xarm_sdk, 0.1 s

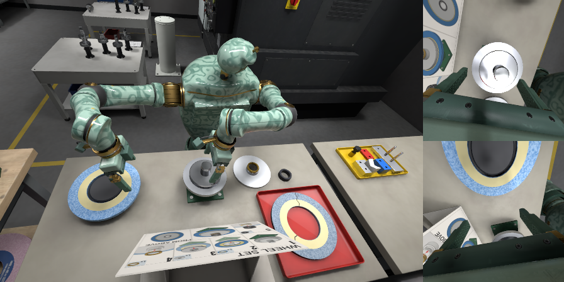R 501 -402 180, 0 20 -98, -100 6 1, 110. L 513 -132 184, -4 -21 -98, -100 4 3, 110. Base. Camera 880 -263 731, -64 22 -74, 21 97 10
right.set_servo_cartesian([500.7, -401.6, 180.1, 179.5, 11.6, -93.3])
right.set_gripper_position(848)
left.set_servo_cartesian([512.7, -132.1, 184.0, 178.3, -12.4, -92.1])
left.set_gripper_position(850)
base.move(0.0, 0.0, 0.0)

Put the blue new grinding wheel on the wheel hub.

right.set_servo_cartesian([500.9, -401.1, 180.2, 179.5, 11.6, -93.3])
right.set_gripper_position(850)
left.set_servo_cartesian([512.9, -131.5, 184.0, 178.3, -12.4, -92.1])
base.move(-8.8, -45.0, 0.0)
